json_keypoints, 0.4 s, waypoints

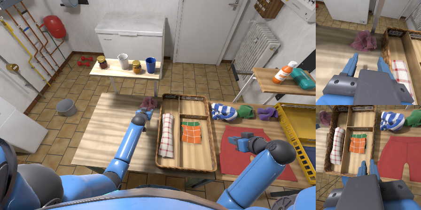R 387 -328 285, 50 18 -85, 27 -96 -5, 13. L 621 135 119, 76 -6 -64, -7 -100 0, 60. Base. Head 6 54. Camera 102 7 918, 58 6 -81, 10 -99 0
{"right": {"points": [327.8, -348.9, 386.6, 383.0, -311.6, 285.4, 391.8, -343.5, 283.9]}, "left": {"points": [529.0, 141.4, 196.1, 617.8, 94.9, 119.0, 623.6, 174.2, 119.0]}, "base": [0.0, 0.0, 0.000], "head": [0.100, 0.946]}

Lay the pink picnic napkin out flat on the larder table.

{"right": {"points": [328.1, -349.0, 386.5, 383.3, -311.7, 285.3, 392.1, -343.6, 283.7]}, "left": {"points": [617.3, 142.6, 157.4, 705.9, 96.1, 80.3, 711.9, 175.4, 80.2]}, "base": [0.0, -0.1, 0.000]}
